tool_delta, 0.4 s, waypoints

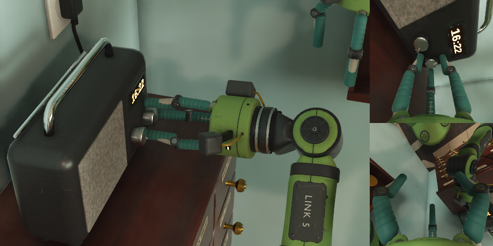R 222 431 705, 0 100 0, -28 0 -96, 102. L -43 525 711, -94 10 33, -13 -99 -7, 39. Camera 1696, 0 60 80, 100 0 0

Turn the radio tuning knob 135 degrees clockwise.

R500500500 L500500501500500500484
